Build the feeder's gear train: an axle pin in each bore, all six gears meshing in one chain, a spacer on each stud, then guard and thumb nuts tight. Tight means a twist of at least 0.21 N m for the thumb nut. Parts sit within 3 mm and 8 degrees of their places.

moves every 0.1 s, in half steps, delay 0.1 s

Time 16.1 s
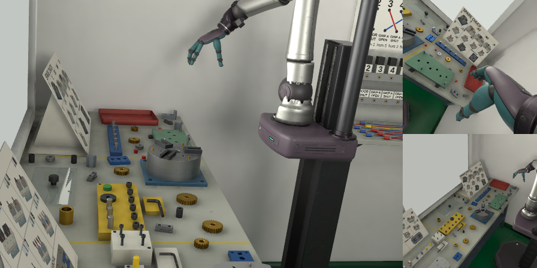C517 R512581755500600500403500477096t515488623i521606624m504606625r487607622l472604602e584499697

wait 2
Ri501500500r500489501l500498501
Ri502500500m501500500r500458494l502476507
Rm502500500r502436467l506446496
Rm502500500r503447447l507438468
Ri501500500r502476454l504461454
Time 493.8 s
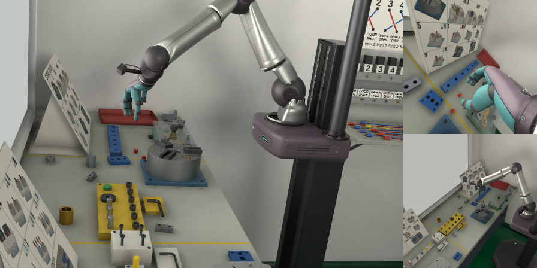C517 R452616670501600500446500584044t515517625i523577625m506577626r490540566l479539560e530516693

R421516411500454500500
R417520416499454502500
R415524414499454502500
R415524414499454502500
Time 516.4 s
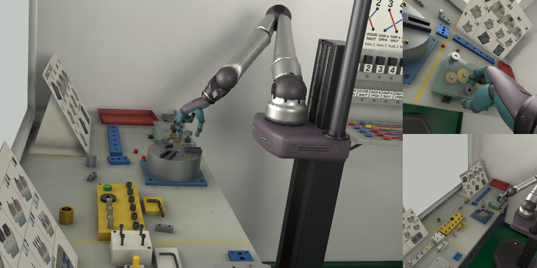C517 R502637704502600502400502493042t515518624i523575626m506575625r490540566l479539559e578529757

R499498502496456502500e505450453
R497500500497462500500e480432427
R497502500497462500500e445402374
R494498501499456502500e424396341
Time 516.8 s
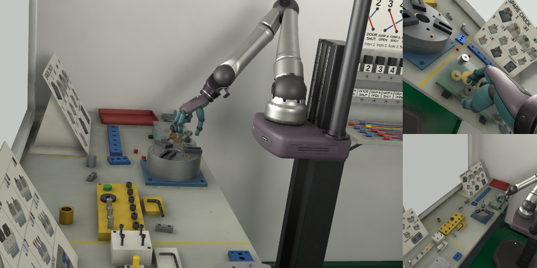C517 R502637704501600500405501469042t515518624i523575626m506575625r490540566l479539559e578523751

R496494502500444503500e422420355
R497492500499432502500
R502494501498418499500
R503498503498406499500
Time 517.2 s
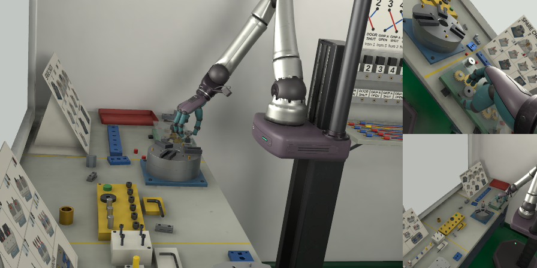C517 R501636704499600501418500443042t515518624i523575626m506575625r490540566l479539559e567509730

R506500502500396497500
R504502501500390497500
R504500501500388497500
R502500501501388498500
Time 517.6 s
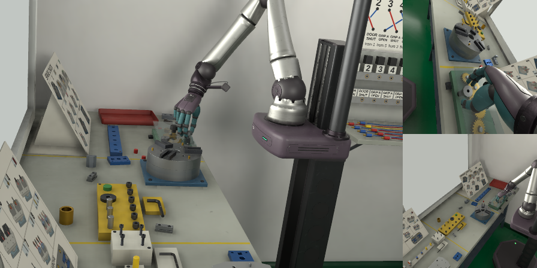C517 R501636704500600500467500406042t515518624i523575626m506575625r490540566l479539559e555513730

R502500501500388500500
R500500500500388500500
R500500500498388499500
R500500500500388497500
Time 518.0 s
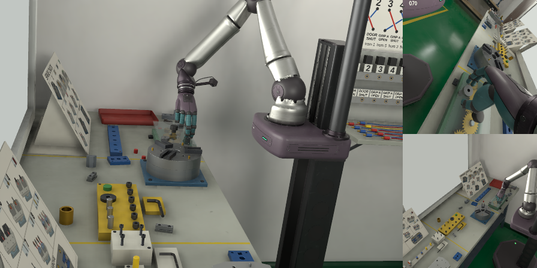C517 R501636704500600500522500402042t515518624i523575626m506575625r490540566l479539559e548517732

R501500498501388498500
R500498497500388500500
R501498496500390500500
R500498497498392499500
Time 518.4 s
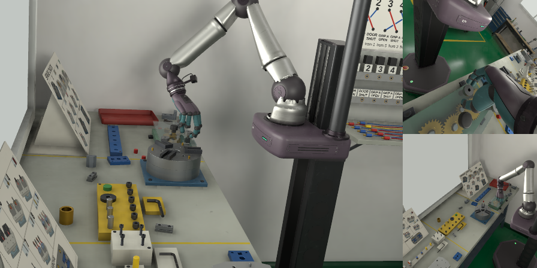C517 R501636704500600500575500434042t515518624i523575626m506575625r490540566l479539559e538522730

R501498496500402500500
R501498498500416500500
R503498497500432500500
R501500498500448500500
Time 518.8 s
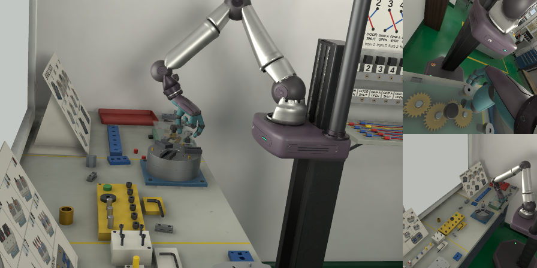C517 R501636704500600500599500484042t515518624i523575626m506575625r490540566l479539559e532524726

R503500500500466500500
hold
R503498500
Rt500503500i500497500m500497500
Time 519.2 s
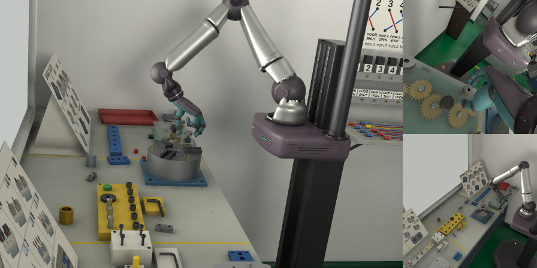C517 R501636704501600500600499508042t515518624i523575626m506575625r490540566l479539559e531524724

Rt500504500i500498500m500498500
Rt500501500
Rt500505499i500497499m500497499
Rt500501500i500498500m500499500
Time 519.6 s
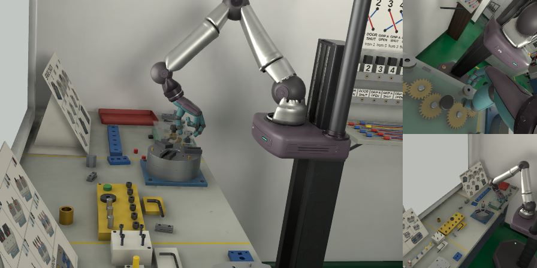C517 R501636703501600500600499509035t515522624i523572625m506572625r490540566l479539559e531524724

Rt500504500i500495500m500495500
Rt500503500
Rt500504500i500495500m500495500
Rt500504500i500495500m500495500
Ri500495500m500495500
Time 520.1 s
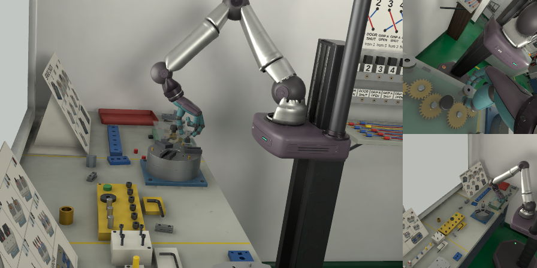C517 R501636704501600500600499508028t515525624i523568625m506568625r490540566l479539559e531524724

Rt500504500i500500499m500495500
Rt500501500i500498500m500499500
Rt500508498i499494498m500496498r500500499l500500499
Rt501513496i499490498m500493497r500500497l500500497
Rt501513496l501500497
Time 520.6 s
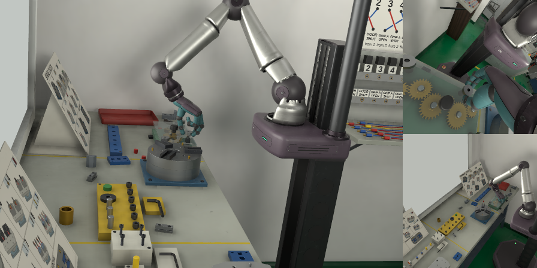C517 R501636703501600500600499508022t515528624i524566626m506565626r490540566l479539559e531524724

Rt501514496i499490498m500492497r500500497
Rt502516495i498489497m500491496r500500497l501501497
Rt502517495i498488497
Rr500500497
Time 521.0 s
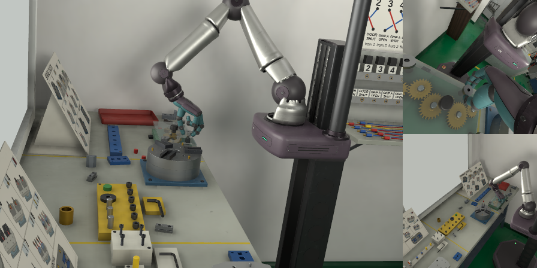C517 R501636703501600500600499508021t515529624i524566626m506564625r490540562l480539555e531524724

Rr500501497l500500498
Rl500500498
hold
Rr500501498l500501499
R500500500500502500500
R502500501500512500500
